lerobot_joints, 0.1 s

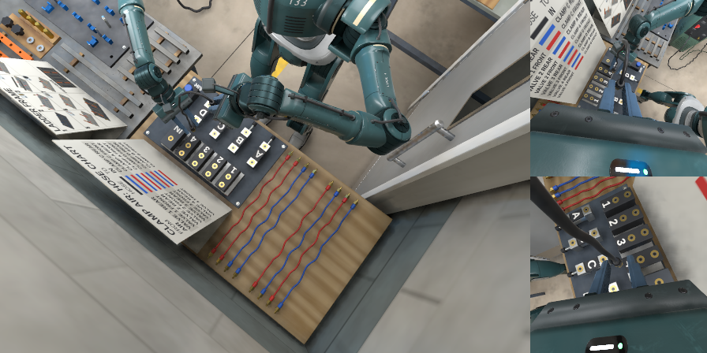R joints 73 42 -85 95 99 -52 -35, 495 -65 137, 9 62 -78, 99 -17 -2, 30. L joints 105 43 -73 99 115 -77 -12, 458 71 441, 16 -60 -79, -97 -26 0, 14. Torso joints 480. Base. Camera 640 366 1208, -15 -12 -98, -62 79 0
{"right_j1.pos": 72.6, "right_j2.pos": 41.8, "right_j3.pos": -85.1, "right_j4.pos": 95.1, "right_j5.pos": 98.6, "right_j6.pos": -51.6, "right_j7.pos": -35.0, "right_grip.pos": 28, "left_j1.pos": 105.1, "left_j2.pos": 42.6, "left_j3.pos": -72.9, "left_j4.pos": 99.1, "left_j5.pos": 115.2, "left_j6.pos": -77.4, "left_j7.pos": -12.2, "left_grip.pos": 13, "t1.pos": 480.3, "forward.pos": 0.0, "left.pos": 0.0, "turn_left.pos": 0.0}

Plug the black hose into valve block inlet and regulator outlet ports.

{"right_j1.pos": 72.9, "right_j2.pos": 41.6, "right_j3.pos": -85.7, "right_j4.pos": 95.8, "right_j5.pos": 96.8, "right_j6.pos": -51.1, "right_j7.pos": -33.1, "right_grip.pos": 24, "left_j1.pos": 105.1, "left_j2.pos": 42.6, "left_j3.pos": -72.9, "left_j4.pos": 99.1, "left_j5.pos": 115.2, "left_j6.pos": -77.3, "left_j7.pos": -12.2, "left_grip.pos": 0, "t1.pos": 480.3, "forward.pos": -0.1, "left.pos": 0.1, "turn_left.pos": 0.0}
